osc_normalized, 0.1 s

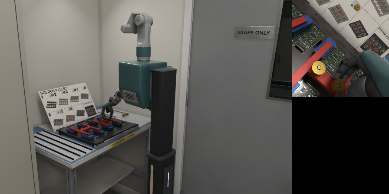R 496 -98 72, 0 0 -100, 95 33 0, 18, tips 6 30 123, 24 63 124, 6 64 124, -10 42 56, -22 42 51. Base. Camera -848 903 669, 67 -69 -26, -71 -70 2

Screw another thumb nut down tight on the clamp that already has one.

[0.001, 0.001, 0.004, 0.000, 0.000, 0.000, 0.56, -0.001, -0.013, -0.001, 0.001, 0.010, 0.001, 0.001, 0.013, 0.000, 0.000, 0.000, 0.000, 0.000, 0.000, 0.000, 0.000, 0.000, 0.000]
